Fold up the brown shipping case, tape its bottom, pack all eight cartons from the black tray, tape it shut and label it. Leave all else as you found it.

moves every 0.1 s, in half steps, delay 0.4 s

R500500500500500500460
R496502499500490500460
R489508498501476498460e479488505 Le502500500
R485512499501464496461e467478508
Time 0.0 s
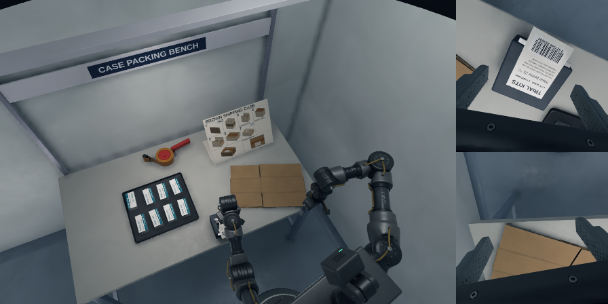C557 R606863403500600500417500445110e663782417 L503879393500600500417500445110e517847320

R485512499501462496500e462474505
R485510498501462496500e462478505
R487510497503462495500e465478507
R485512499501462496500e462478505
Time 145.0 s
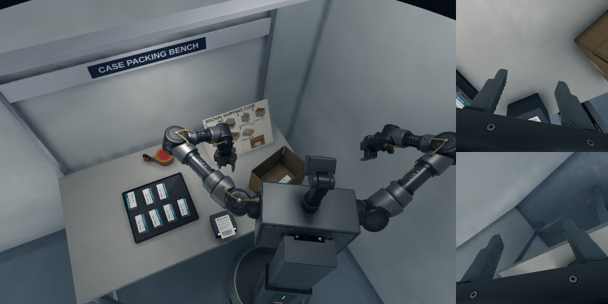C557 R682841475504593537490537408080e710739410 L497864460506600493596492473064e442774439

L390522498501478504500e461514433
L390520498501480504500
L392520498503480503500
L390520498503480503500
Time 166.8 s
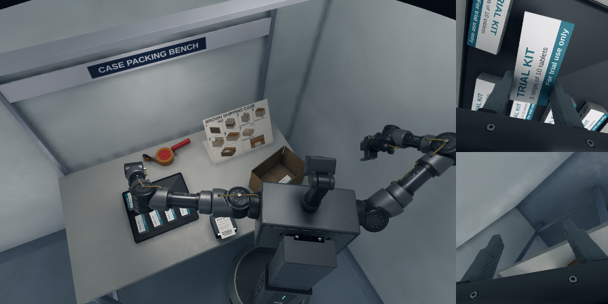C557 R682841474504593537490538408080e710739410 L396889437502600502589497545046e419789389

L580486583505518495500
L585488580503516495500
L587488578503514495500e521492569
L588486575503516495500e527490568
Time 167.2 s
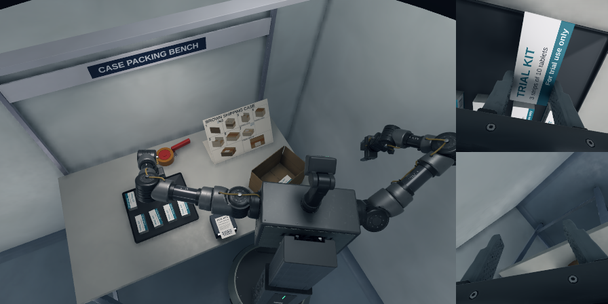C557 R682841474504593537490538408080e710739410 L410887453505600504593494535046e420790398

L587482571503516497500e526494566
L594482563501516498500
L599478558501516498500
L603476557503518497500
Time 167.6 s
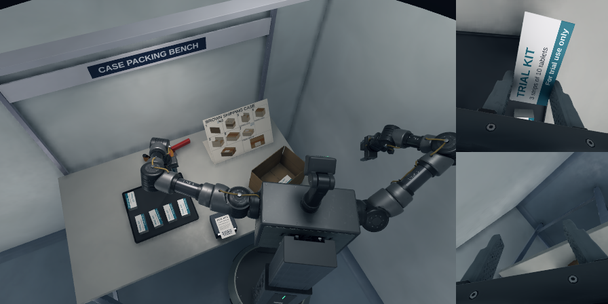C557 R682841474504593537490538408080e710739410 L427885470509599505597490524046e424789411

L606476554503518497500
L607474550503518497500
L606472544502518500500
L606472538502518500500
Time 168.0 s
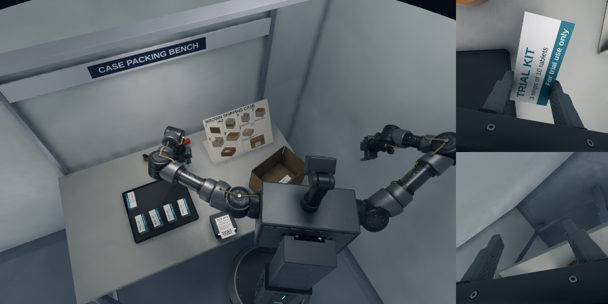C557 R682841474504593537490538408080e710739410 L449880485512599506599487511046e432788427

Re500502500 L607474532502520500500e551482557
L610472527502520500500
L613470524502520500500
L613470517502520501500
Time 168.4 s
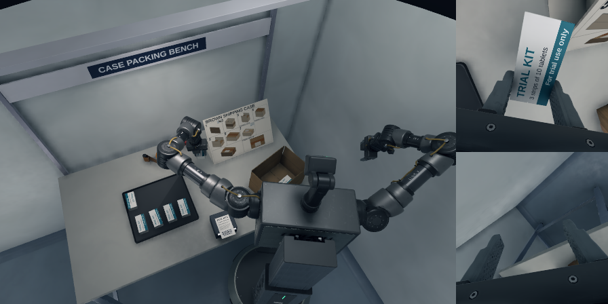C557 R682841474504593537490538408080e710739410 L471875495514599506599487498046e441787439

L612472514503520503500
L612472503501520504500
L612470495501520504500e571468544
L610470487501522504500e574456540
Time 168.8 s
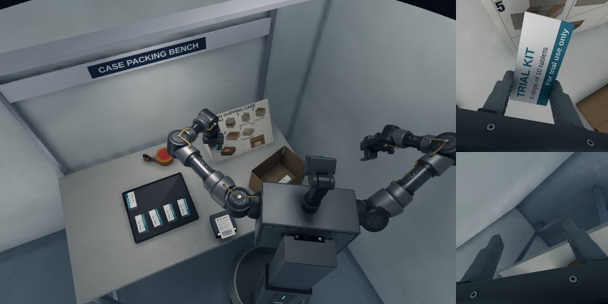C557 R682841474504593537490538408080e710739410 L491870500514599505598487485046e449784448

L611470481503522505500e581460538
L609472475501522506500e585470535
L610474469502524508500e592460531
L605474460502524510500e597456526
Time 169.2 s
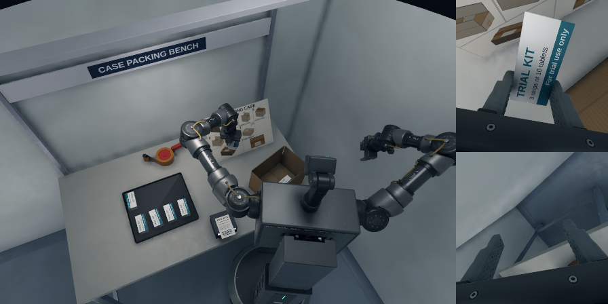C557 R682841474504593537490538408080e710739410 L514864502512599505595490471046e463780458

L601476450504522509500e597462519
L597480443504522509500e602456512
L592484438502522510500e602456506
L588488431503526514500e612464501
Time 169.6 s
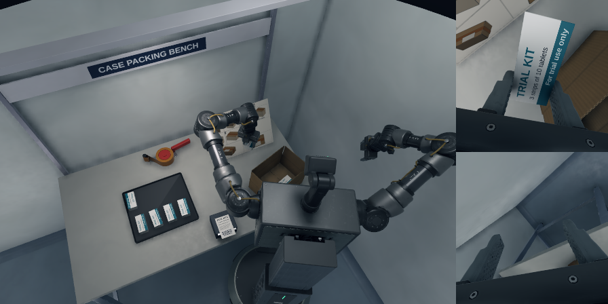C557 R682841474504593537490538408080e710739410 L537859497508600504589494455046e481771465

L584492424506528517500e628458491
L581494420509528520500e638462483
L573496420507526519500e628476477
L545498448503516512500e580490482
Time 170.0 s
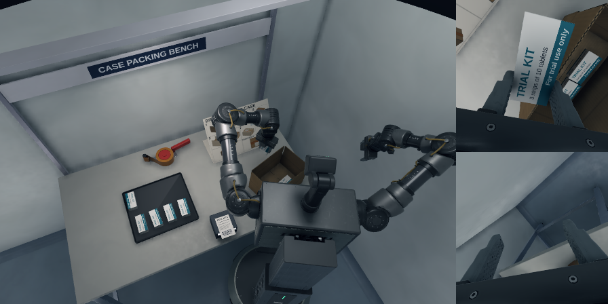C557 R682841474504593537490538408080e710739410 L558854486502600506581502442046e502762468

L516500480501506504500
hold
hold
hold
